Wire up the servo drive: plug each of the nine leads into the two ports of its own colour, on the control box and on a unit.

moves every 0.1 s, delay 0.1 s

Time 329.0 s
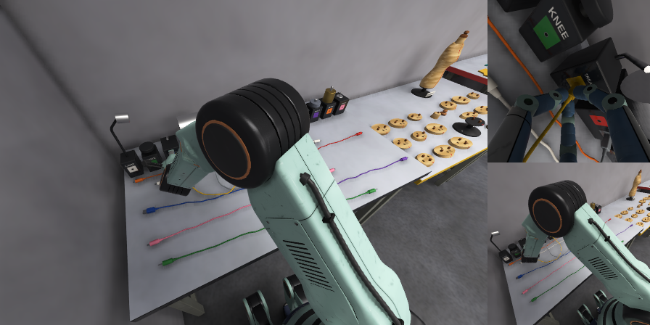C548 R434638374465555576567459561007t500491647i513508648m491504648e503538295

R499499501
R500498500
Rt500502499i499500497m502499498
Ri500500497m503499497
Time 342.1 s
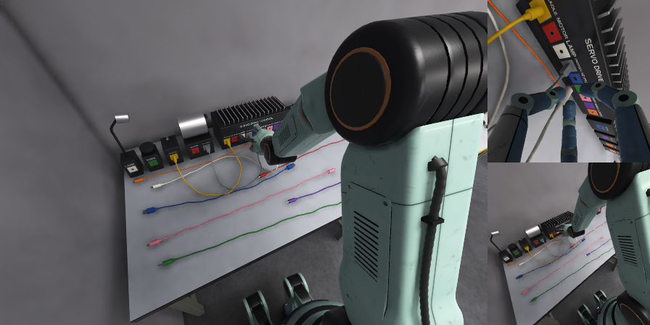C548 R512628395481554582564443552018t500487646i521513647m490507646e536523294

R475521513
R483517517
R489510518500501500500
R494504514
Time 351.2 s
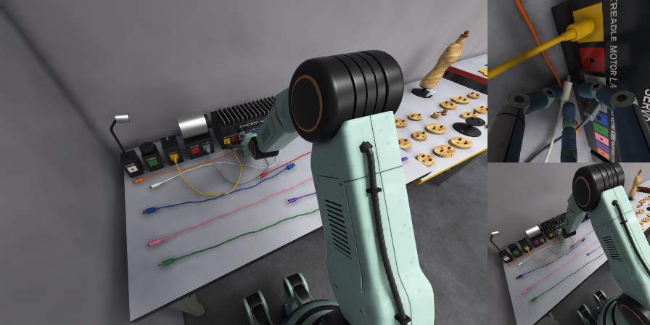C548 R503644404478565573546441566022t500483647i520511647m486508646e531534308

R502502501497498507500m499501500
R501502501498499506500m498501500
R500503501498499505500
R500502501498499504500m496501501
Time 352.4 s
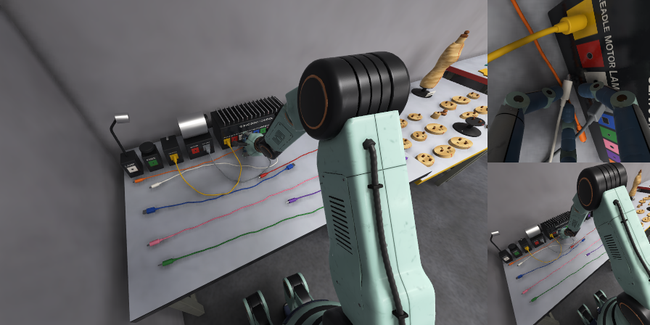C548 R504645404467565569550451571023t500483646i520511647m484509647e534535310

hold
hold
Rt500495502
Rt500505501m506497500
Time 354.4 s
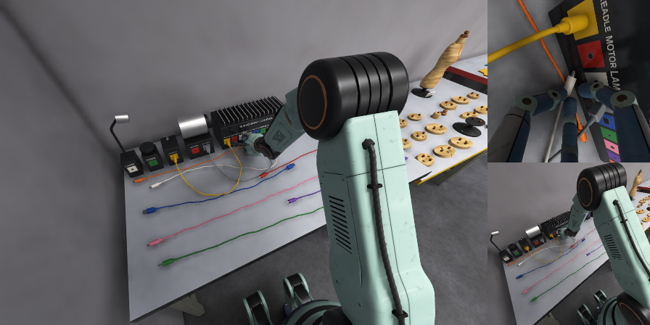C548 R504645404467565569550451571011t500489647i520511647m495505646e534535310

hold
hold
hold
hold
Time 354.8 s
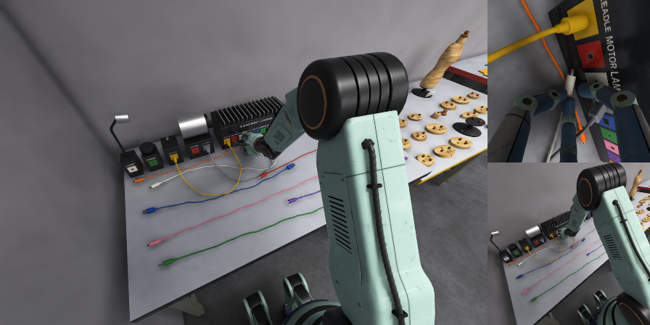C548 R503645405467565569550451571010t500489647i520511647m496502644e534535310

hold
R500499499501501499500
R499496498502501499500
R497491497504501499500
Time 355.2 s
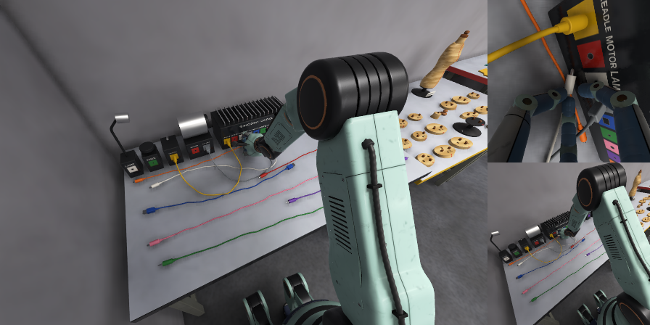C548 R504645404468565569551450570010t500489647i520511647m496502644e534535310

R497487495506502499500
R498484492507502503500
R498482491506500508500
R503484493503495508500
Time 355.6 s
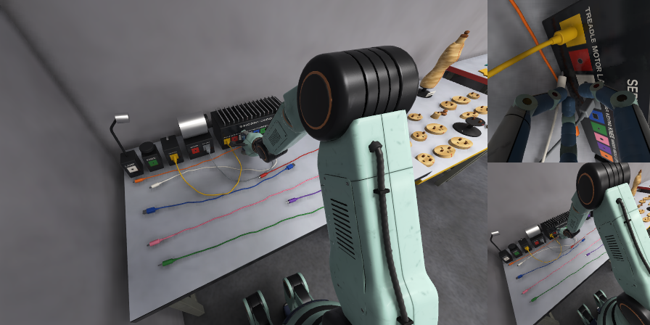C548 R502640402469559575553445565010t500489647i520511647m496502644e533532306

R507488494500490506500
R512492496498488504500
R516494498497487503500
R518496499497486503500
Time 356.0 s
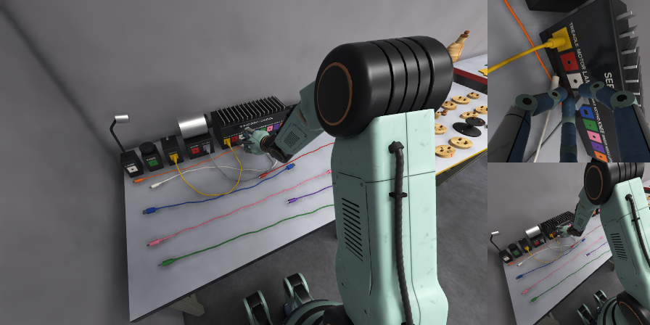C548 R505634399455554571550449570010t500489647i520511647m496502644e538530304

R519498498497486503500
R518500497498487503500
R516501497498486502500
R516503498498486501500
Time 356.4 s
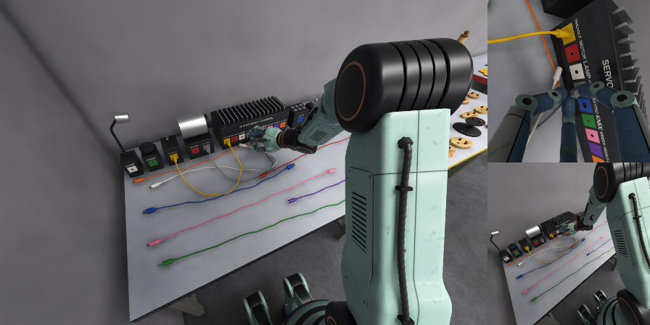C548 R512633398440554558537454581010t500489647i520511647m496502644e545531307

R515504499498487501500
R513504499498489502500
R511504500498492501500
R507503500499494501500
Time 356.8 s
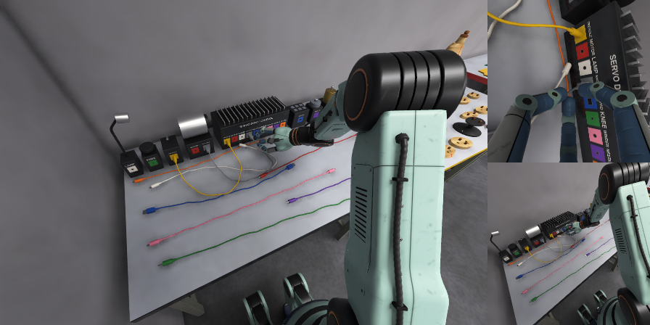C548 R518634397429554544521457588010t500489647i520511647m496502644e551535312

R504502500500496501500
R502501500500498500500
hold
hold
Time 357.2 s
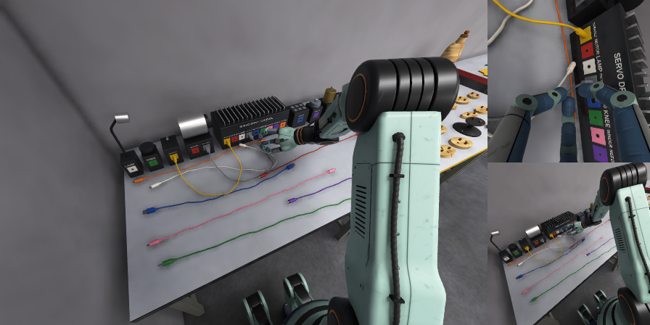C548 R521635397425554539516458589010t500489647i520511647m496502644e554538314

hold
Rt500494499i501501500m492505501
hold
Rm492505502
Rm494504502
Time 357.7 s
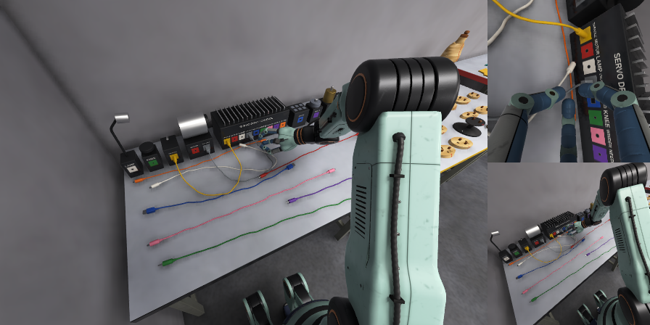C548 R521635397426554539516458589017t500485647i520512647m491505645e554538314

hold
hold
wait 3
Rt500503500i499499500m503498500
hold
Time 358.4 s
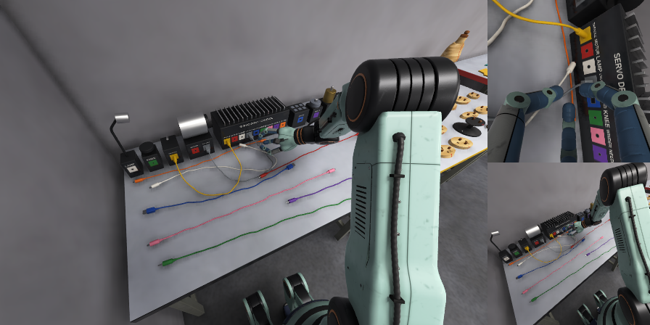C548 R521635397426554539516458589023t500483646i521512647m485509646e554538314

Rt500503500
hold
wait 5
R498500500
R496500501499501499500
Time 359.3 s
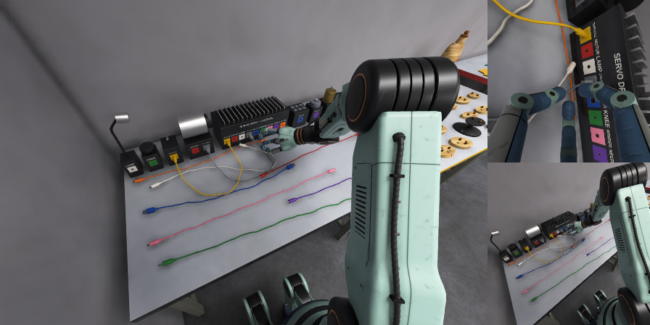C548 R521635397426554539516458589018t500486647i520511647m488507646e554538314

R493500501499502498500
R490500501499502498500
R488502502499502498500
R487504503498503496500
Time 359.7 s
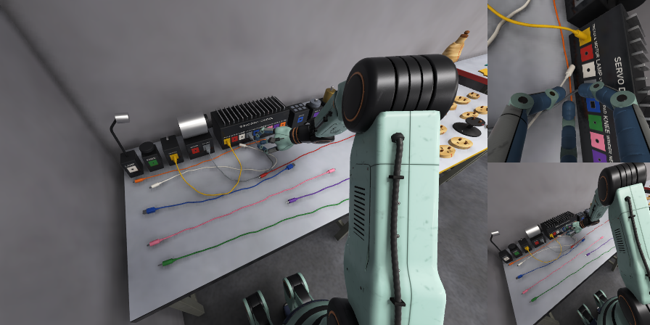C548 R517635397428557540517459590017t500486647i520511647m488507646e552537313

R487505504497504495500
R488506504497505495500
R491509504497505494500
R494511504496504494500
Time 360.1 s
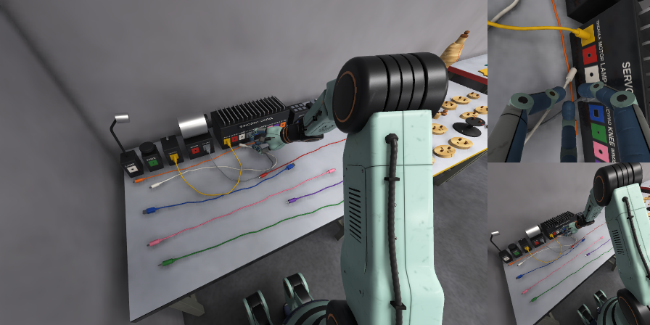C548 R512638399435563541520461590017t500486647i520511647m488507646e548536313

R497512505497503496500
R500513505499502498500
R501512503
R501510501
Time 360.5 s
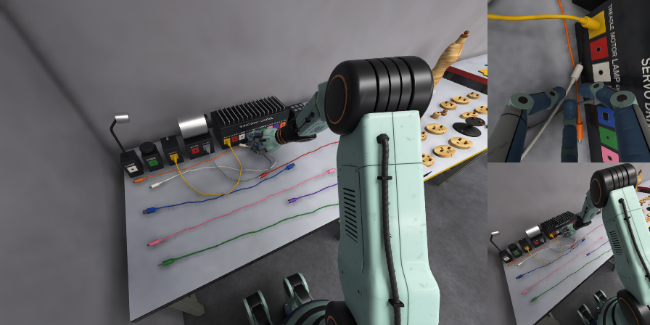C548 R511643401440568542521463590015t500486647i520511647m493506645e545538314

R501507500
R501504501
hold
hold
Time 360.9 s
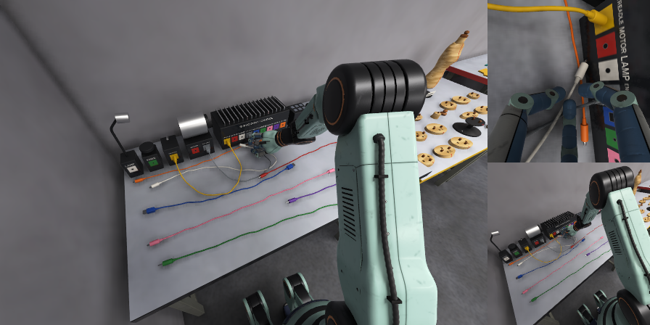C548 R511645401440568542521463590015t500486647i520511647m492506645e546539316

R500501500
hold
hold
hold
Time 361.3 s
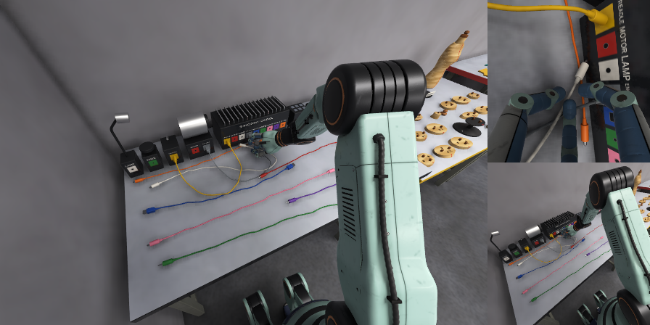C548 R511645401440568542521463590015t500486647i520511647m492506645e546539316

R500501501499500499500
R500500501498500498500
R500499501498500497500
R500498501497500496500
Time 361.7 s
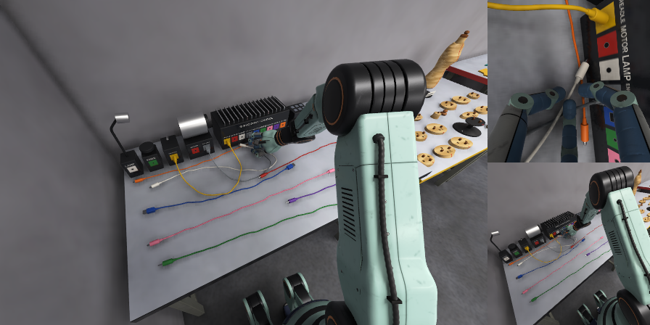C548 R512645401441570541521464591015t500486647i520511647m492506645e545539315

R499497501496500495500
R499497502496500494500
R500499503495500494500
R502500504495500494500
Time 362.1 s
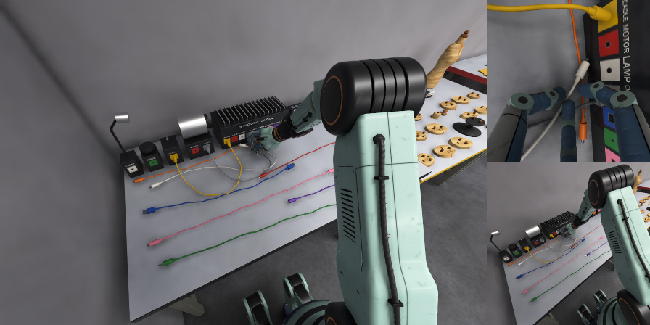C548 R512645402447576537518468593016t500486647i520511647m490505646e544538314

R502502504497500495500
R501503503498500497500
R500503501499500498500
R500503500i499501500
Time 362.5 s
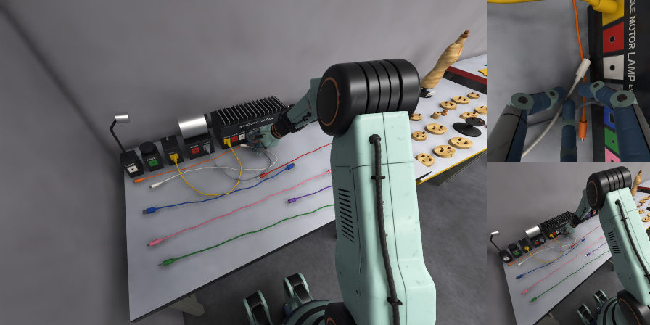C548 R512645403452581533516471594016t500486647i520511647m491505645e543539315

Ri498502500
Ri498503500
Ri498503500
Ri498503500
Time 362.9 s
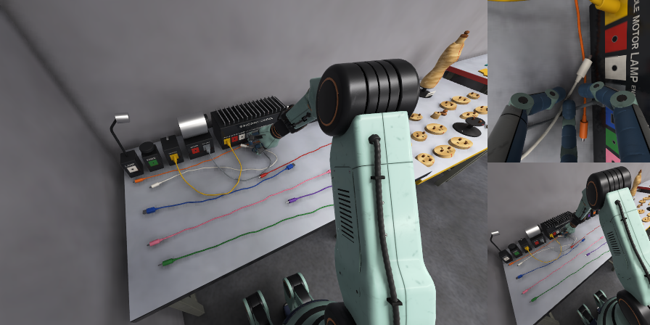C548 R512646403452581533516471594015t500487646i520512647m491506645e543539315

Rt500499501
Ri498502500
Rt500498501i499501500
R500502501499501501500i499500501
R500502501498501502500t500497501
R500502501496501503500i499500500
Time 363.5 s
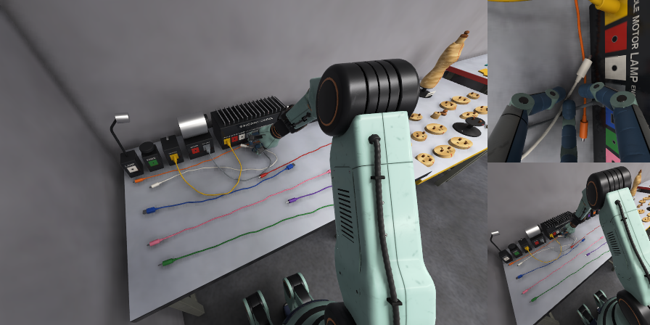C548 R512646403452581533516471594015t500487647i520512647m491506645e543539315

R501503500494502504500
R501503499494504505500t500498500i498501498
R502503498494505505500t500499500i497502498
R503503495496504504500i496504497
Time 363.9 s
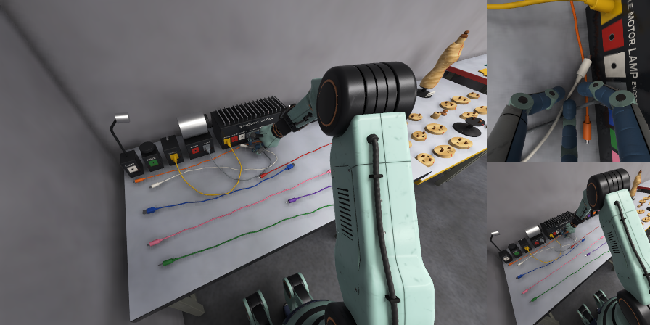C548 R512646402449581529520478595016t500486647i521510647m492506645e544540317

R504503492499503502500t500501500i497506499
R504502489500503502500i499507500
R503501488500503502500i499504502
R501501489501504501500t500500501i501500502
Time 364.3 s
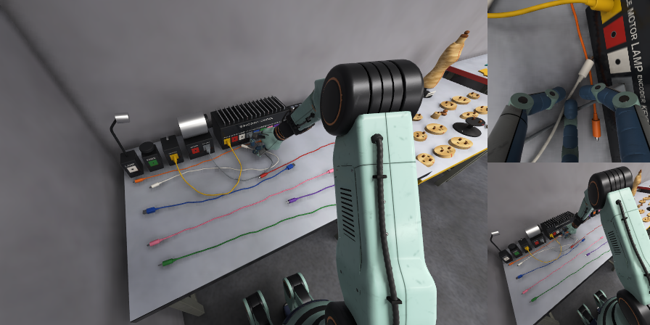C548 R514646399447579530526482595015t500487646i518515645m493507645e545539315

R499501490501504501500i501496501
R498501490501504502500
R497501490501504502500t500499500i501497500
R497501489501504501500t500498500i500498500
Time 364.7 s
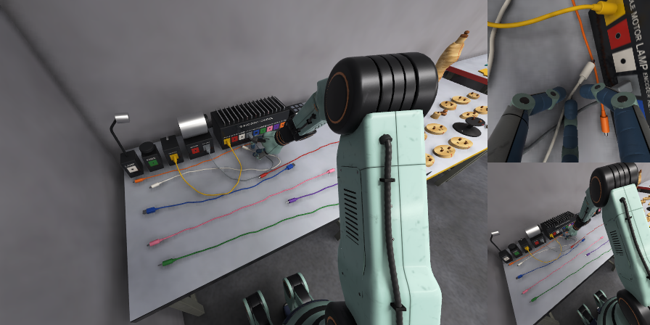C548 R514646395447578534532481593016t500487647i519513647m493508645e544536312

R498501488500504501500t500499500
R498501489501503502500
R497501491501503501500
R497502492500503501500
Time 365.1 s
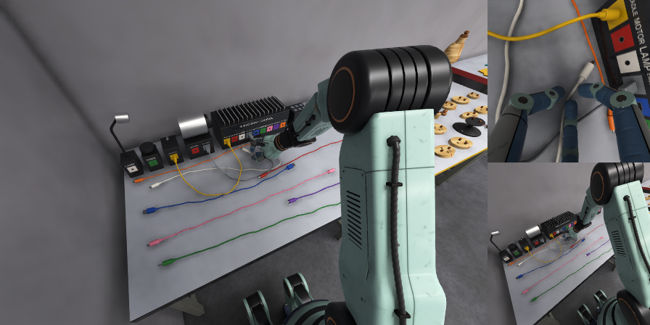C548 R513646391448576539538480590016t500486647i520511647m492508645e544533309

R498502493500502501500
R499502495t500500499
R499501497500501500500
hold
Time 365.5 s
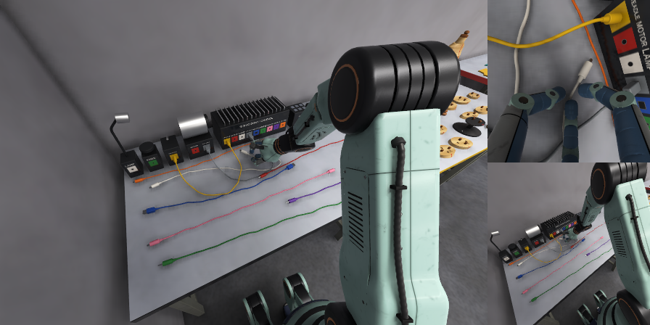C548 R512646388448575541541480589016t500487647i520511647m493509645e543532307

hold
Rt500500501
hold
hold
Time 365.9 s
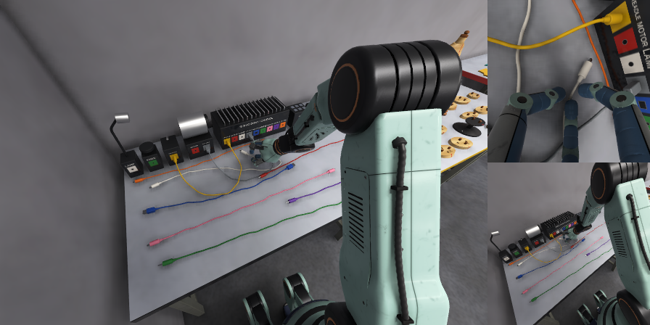C548 R512646388449575541541480589016t500486646i520511647m493509645e543531307

R500500500
R500498499
R500494499
R500491500501499501500
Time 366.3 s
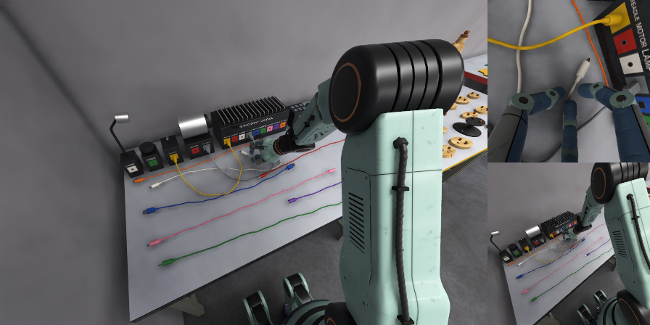C548 R512645387448575541541480589016t500486647i520511647m490507646e543531307

R499490501505496502500
R498491502509494502500
R497492503511493503500
R495492504511492504500
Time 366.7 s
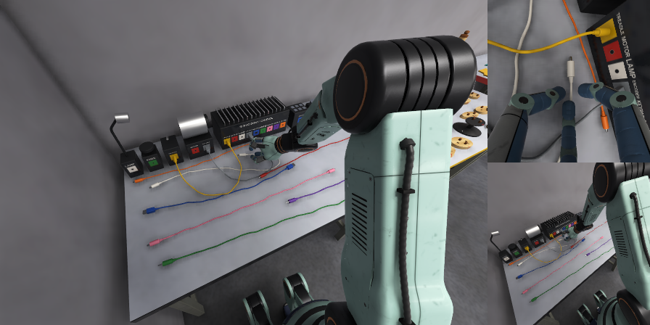C548 R511641388444570544536472589017t500486647i519511647m489506646e544530305

R492494505509492504500
R489495506508492504500
R487497507507492504500
R487499508506493504500
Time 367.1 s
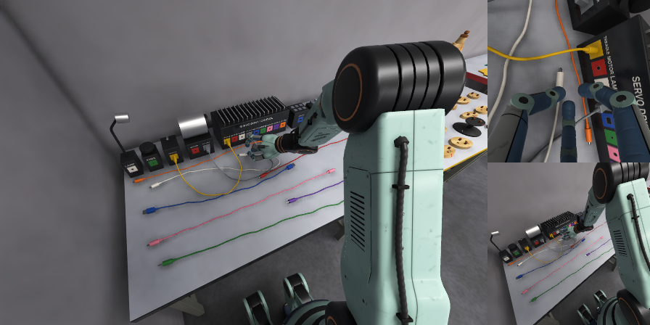C548 R507638390435560546527462589017t500486647i519511647m489506646e545532307

R490502507504495504500
R493506504503496503500
R495508503
R497508501
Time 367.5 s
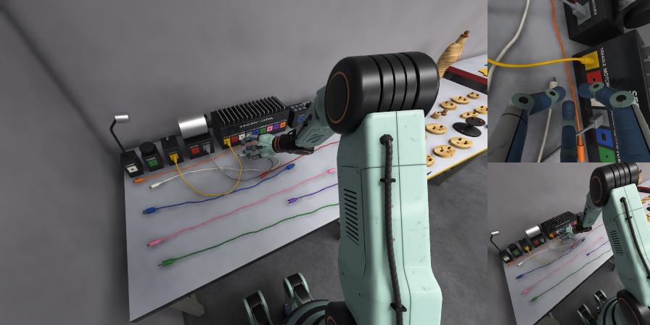C548 R503640393429554544522458588017t500486647i519511647m489506646e544536312

R498506500
R499505499
hold
hold
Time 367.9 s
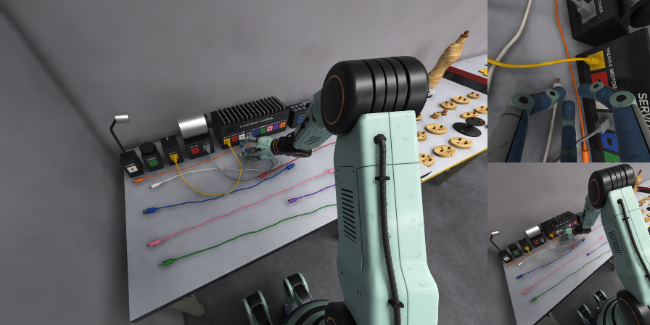C548 R502642393428554544523458588017t500486647i519511647m489506646e544538314

hold
Rt500496500m496502500
hold
hold
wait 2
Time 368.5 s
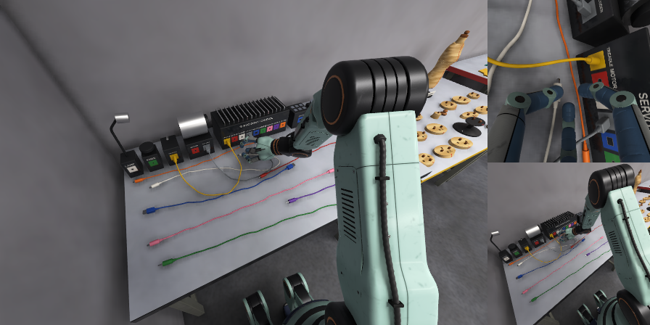C548 R502642393429554544523458588022t500483647i519511647m485508646e544538314

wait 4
R500500500500498500500
R500500500500496500500
R500500500500493500500
R500499501500490500500
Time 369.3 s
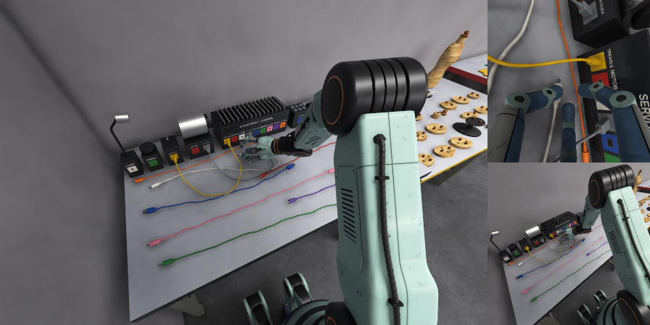C548 R502642393427554542520458589023t500482647i519511647m485508646e544538315

R500500501500488500500
R500500502500485500500
R501500502500484500500
R501501501500484500500
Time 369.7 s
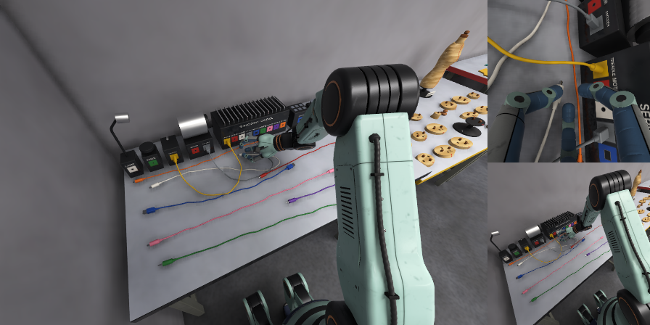C548 R502642393421554528504458591023t500482647i520511647m485508646e546542318

R501501501500485500500
R500502501500486500500
R500505501500491500500
R500507501
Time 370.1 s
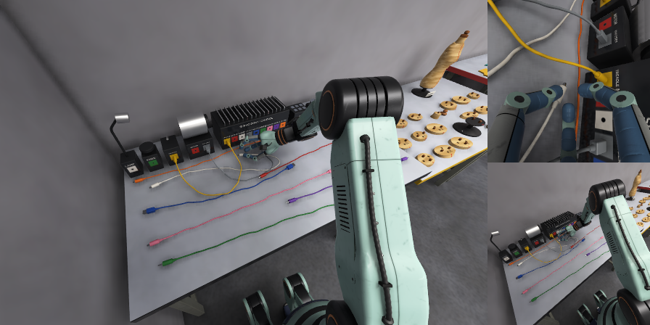C548 R502642393417555509482458589023t500482647i520511647m485508646e548549323

R500507500
R501506500
R501504500
R500502500
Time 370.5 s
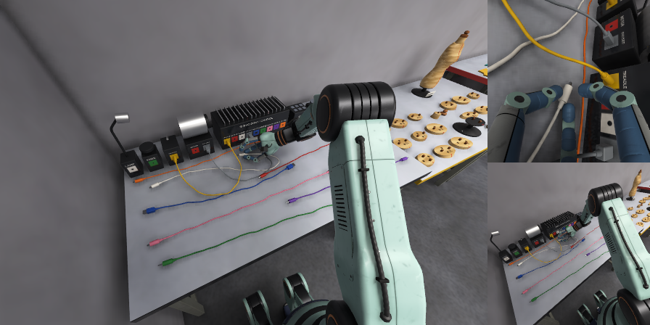C548 R502645393417555507480458589023t500482647i520511647m485509646e549552325

hold
hold
hold
R500501501500499500500t500499500
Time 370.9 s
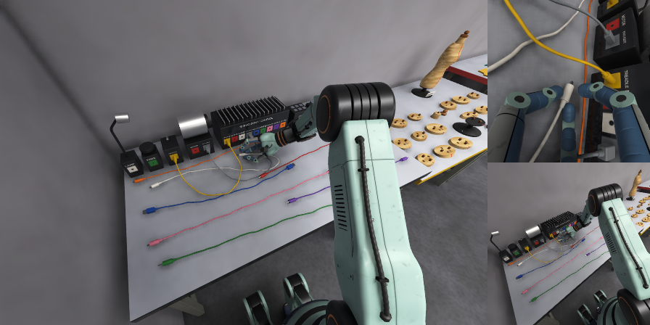C548 R502646393417555507480458589022t500483647i520511647m485509646e549552325

R499501502500498500500
R499501503500496500500
R498500503500495500500t500498500m500500501
R497501502500496500500m500501501
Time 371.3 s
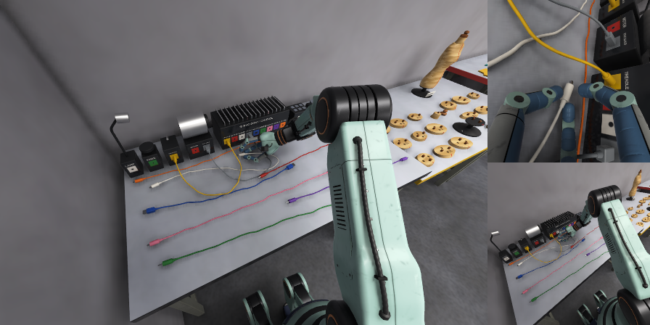C548 R502646393416555504476458588022t500483646i520511647m485508646e549553326

R496501501t500498501
R497501500
R497501500t500498502m498502501
Rt500498503
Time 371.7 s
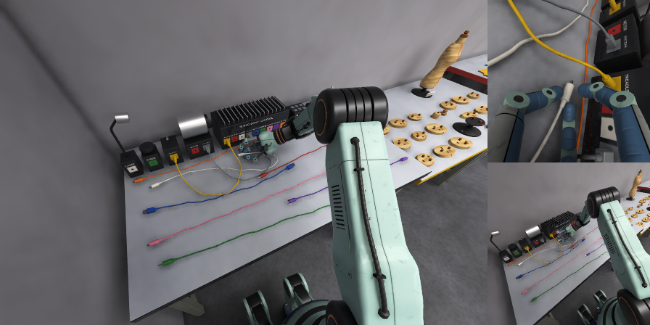C548 R501646393416555501474458587022t500483646i520511647m486509647e548555327

R498500500500499500500
hold
R498501501t500498499m500499499
Rt500497498
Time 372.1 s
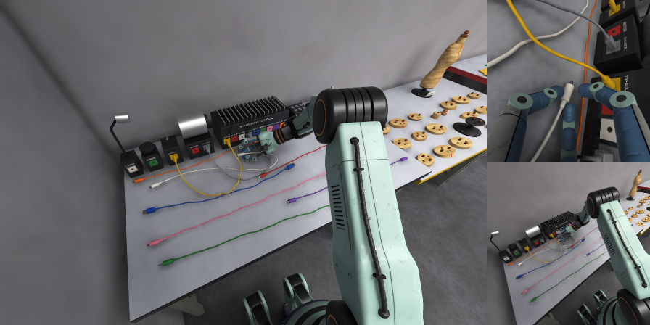C548 R500646393416554501474458587022t500484648i520511647m485509647e548555327

Rt500496497m501498498
Rm500499499
Rm499500500
Rt500500502m499501501
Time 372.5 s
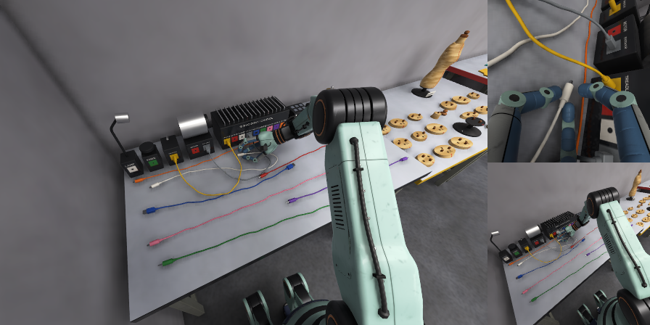C548 R500646393416555501474458587022t500481644i520511647m486507645e548555327

Rt500502504
R500500500t500507503
Rt500507502
R500498501m500501501
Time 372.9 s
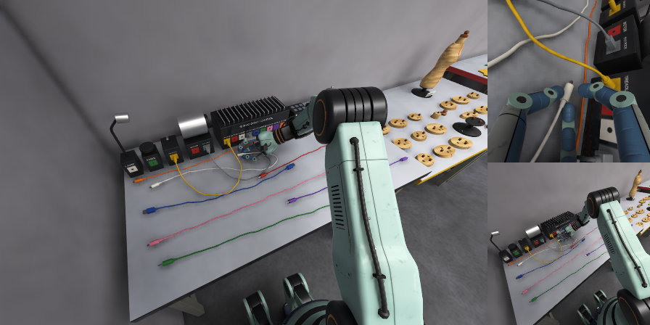C548 R500646393416555501474458587020t500486647i520511647m485508646e548555327

R500497501t500498500
R499496501501499500500t500492498m500502501
R497495500501498500500t500493499m500501501
R496496500500497500500t500497499m501501500
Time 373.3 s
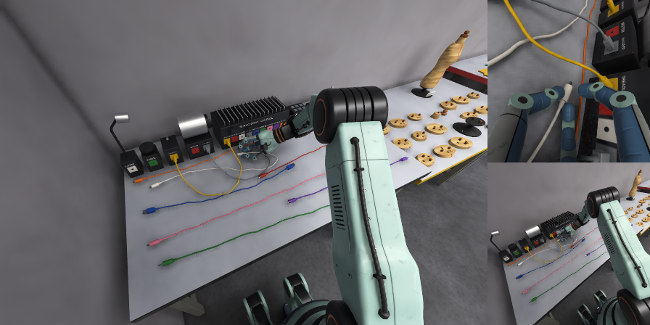C548 R500644394416554501473458587022t500483647i520511647m484508647e548554327

R496498500500497500500m501500499
R497501501500498500500t500501500
R499503500
R500505499
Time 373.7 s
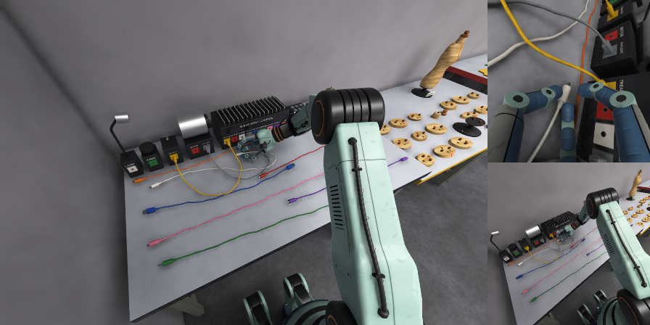C548 R499644394416554498471458586023t500482646i520511647m484507647e548555327

R500505500500499499500
Rm500501500
R499503500m499501501
hold
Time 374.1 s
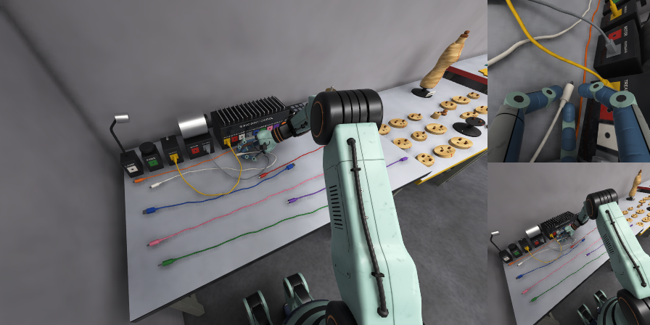C548 R499645394416555497470458586022t500482647i520511647m485508646e547556328

Rm499500500
hold
Rt500499501m500499500
Rt500498501
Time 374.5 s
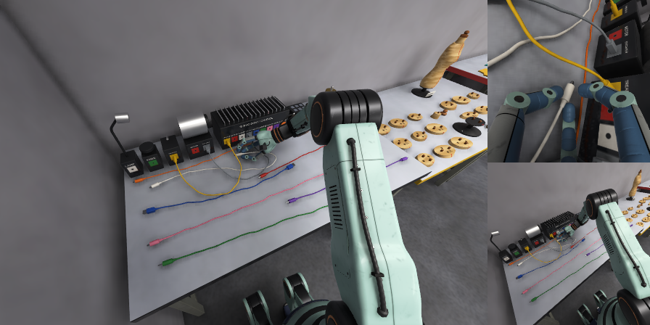C548 R499646393416555497470458586022t500483646i520511647m485509646e547556328

hold
R500501500t500497502
R501500500m499500500
R501498500t500496502
R501497500t500496501m500501500
R500495500t500497499
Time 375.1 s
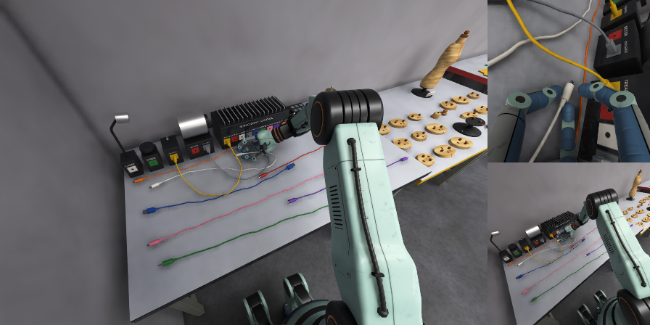C548 R499645393416555497470458586023t500482648i520511647m484508647e548556328

R500493500t500501498
R499493499t500503499
R498493499501500500500
R498495500
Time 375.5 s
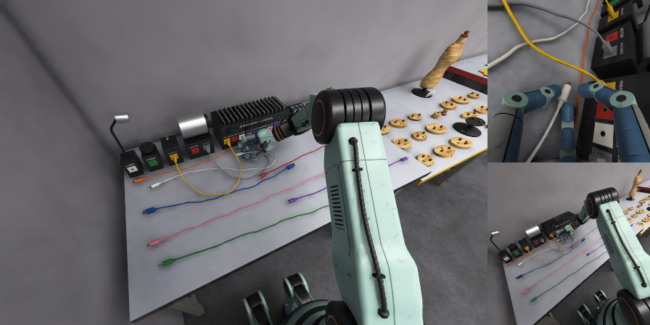C548 R499643393416555497470459586024t500481647i520511647m484507647e548555327

hold
R500498501
hold
R501498500
hold
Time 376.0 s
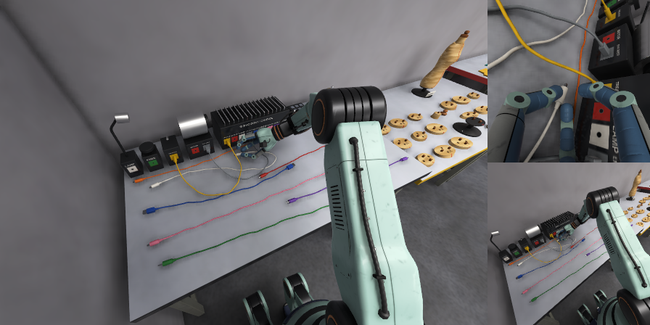C548 R499642393416554497470458586023t500482647i520511647m483506647e547554327

Rt500498500i499499500m500503500
hold
Rt500499500
hold
Rm502503500
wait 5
R499499500
R498499500501501499500
